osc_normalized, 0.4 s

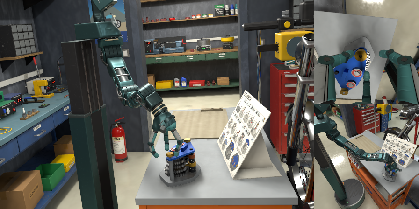R 517 -437 134, 0 -1 -100, -98 21 0, 71, tips 0 -44 152, 38 22 152, -38 22 152. Base. Camera 973 -1595 633, -37 90 -24, 93 36 -9

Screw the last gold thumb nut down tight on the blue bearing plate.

[-0.102, 0.017, 0.004, 0.000, 0.000, 0.000, 0.03, 0.000, 0.000, 0.000, 0.000, 0.000, 0.000, 0.000, 0.000, 0.000, 0.000, 0.000, 0.000]
